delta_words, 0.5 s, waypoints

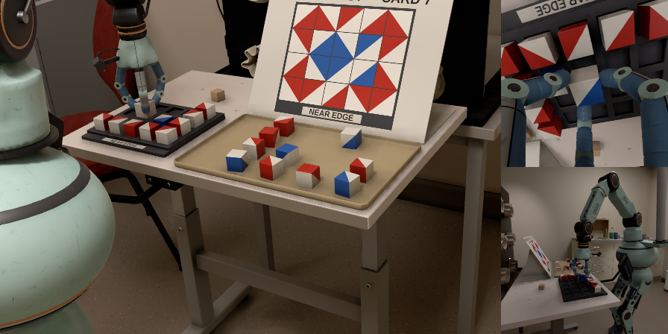R -282 520 1383, 0 100 0, -20 0 98, 35, tips 0 -25 147, 23 13 146, -22 12 147. Base. Camera 1312, -4 45 89, 100 9 0

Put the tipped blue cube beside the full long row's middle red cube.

R right 2 down 27 tipnear 1 tipleft 1 close 15t500505498i495497498m505496498 B500500500
